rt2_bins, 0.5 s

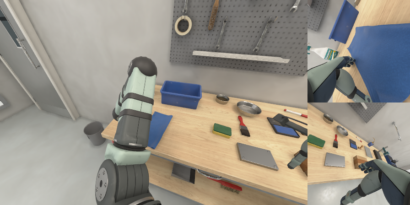R 529 56 266, 0 0 -100, 100 0 0, 81, tips 13 -10 103, 18 89 104, 3 90 105, -11 90 102. L 222 550 2, -8 17 -98, -82 -58 -3, 81, tips 11 27 93, 18 -104 95, 3 -104 96, -10 -105 93. Camera 92 80 582, 35 72 -60, 90 -43 0

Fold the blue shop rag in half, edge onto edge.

0 128 128 128 128 128 128 0 128 128 128 128 128 128 128 128 128 128 128 128 127 133 126 128 128 141 0 128 132 124 128 123 124 128 125 126 128 125 126
